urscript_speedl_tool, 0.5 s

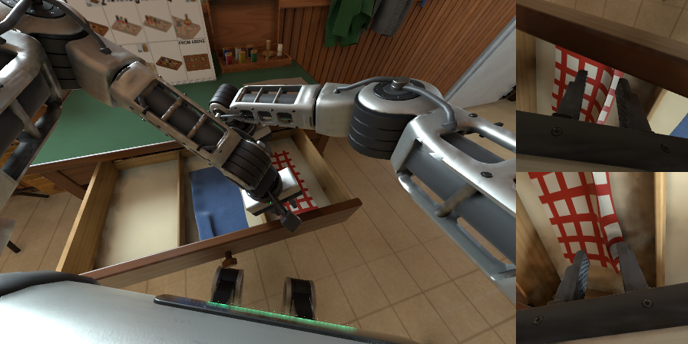R 17 391 370, 40 91 12, -87 42 -25, 34. L 67 391 196, 41 91 12, -87 42 -25, 34. Base. Head 8 52. Camera 1103, 0 79 62, 100 0 0

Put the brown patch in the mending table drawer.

speedl(in_tool([0.002, -0.027, -0.116, -0.30, 0.00, 0.00]), a=5) # right
rq_move(130) # right
speedl(in_tool([-0.003, -0.028, -0.113, -0.29, -0.01, 0.00]), a=5) # left
rq_move(129) # left
set_base([0.000, 0.000, 0.000])
set_head([0.00, 0.00])
